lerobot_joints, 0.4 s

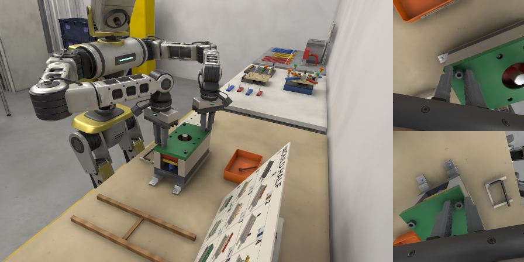R joints 88 48 -86 113 -90 93 165, 406 -176 995, 0 0 -100, -99 17 0, 20. L joints 94 11 -94 75 -85 88 -147, 487 6 995, 0 0 -100, -53 -85 0, 20. Torso joints 440. Base. Camera 832 -778 1436, -39 79 -47, 88 47 6
{"right_j1.pos": 88.1, "right_j2.pos": 47.6, "right_j3.pos": -85.6, "right_j4.pos": 112.6, "right_j5.pos": -90.3, "right_j6.pos": 93.1, "right_j7.pos": 164.5, "right_grip.pos": 19, "left_j1.pos": 94.0, "left_j2.pos": 10.6, "left_j3.pos": -94.0, "left_j4.pos": 75.2, "left_j5.pos": -85.2, "left_j6.pos": 87.8, "left_j7.pos": -147.5, "left_grip.pos": 18, "t1.pos": 439.8, "forward.pos": 0.0, "left.pos": 0.0, "turn_left.pos": 0.0}

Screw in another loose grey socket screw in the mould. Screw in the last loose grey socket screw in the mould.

{"right_j1.pos": 88.8, "right_j2.pos": 47.7, "right_j3.pos": -86.4, "right_j4.pos": 112.7, "right_j5.pos": -89.8, "right_j6.pos": 92.7, "right_j7.pos": 120.6, "right_grip.pos": 19, "left_j1.pos": 94.8, "left_j2.pos": 10.3, "left_j3.pos": -95.1, "left_j4.pos": 74.9, "left_j5.pos": -84.2, "left_j6.pos": 87.3, "left_j7.pos": -104.0, "left_grip.pos": 18, "t1.pos": 439.0, "forward.pos": -0.1, "left.pos": 0.0, "turn_left.pos": 0.0}
